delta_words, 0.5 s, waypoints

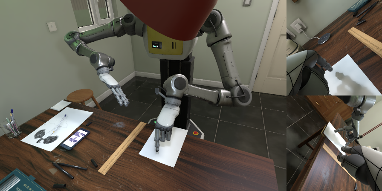R -203 428 695, -21 94 -27, 78 -1 -63, 39, tips 30 105 101, 28 153 107, 5 166 110, -19 156 105. L 42 492 477, -1 100 -2, 48 2 88, 72, tips 9 9 133, 16 -111 135, 7 -47 80, -11 -43 71. Camera 522, -4 50 86, 100 9 0

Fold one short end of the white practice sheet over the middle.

R right 9 down 7 near 19 tipaway 1 cw 2 close 1t500500500i500503496r500499500 L right 16 up 20 away 29 tipnear 5 tipleft 3 close 30t504479501i500522501m500500500r500500500
